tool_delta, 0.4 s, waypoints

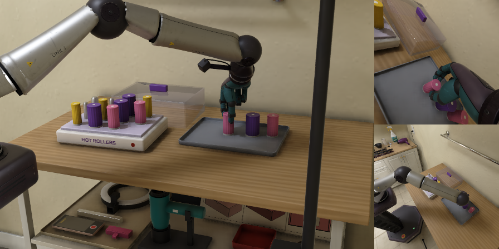R 112 430 1263, 0 100 0, -13 0 99, 32, tips 15 24 124, 24 71 125, 7 70 125, -10 40 66, -21 39 59. Base. Camera 488, -1 34 94, 100 2 0

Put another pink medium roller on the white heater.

R500500500500500500480t500500500i500494500m499497500r500500500l500500500 B500500500
